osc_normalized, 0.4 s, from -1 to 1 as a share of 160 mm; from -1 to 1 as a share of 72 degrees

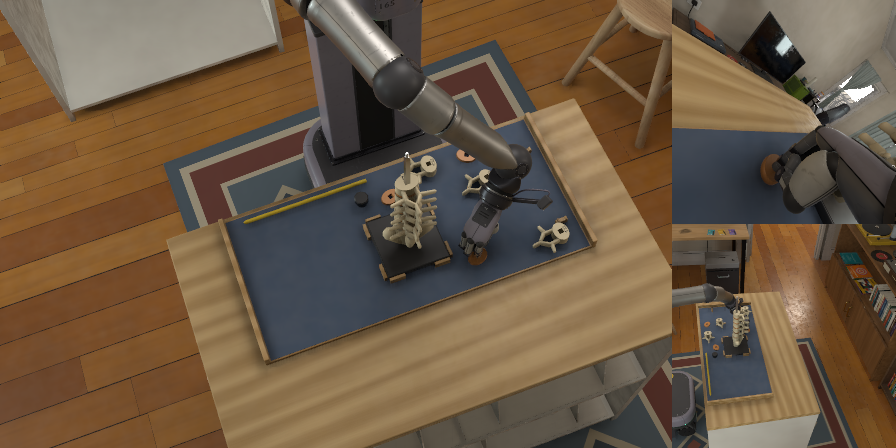R 551 2 807, 16 -16 -97, 54 -82 22, 0, tips 18 37 68, 14 40 104, 5 37 63, -8 34 56. Base. Camera 1181 -386 2475, -43 8 -90, 33 94 -7

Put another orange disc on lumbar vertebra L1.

[-0.147, 0.315, -0.003, 0.086, 0.029, 0.042, 1.00, 0.000, 0.000, 0.000, 0.009, -0.024, -0.004, 0.000, 0.000, 0.000, 0.000, 0.000, 0.000, 0.000, 0.000, 0.000]
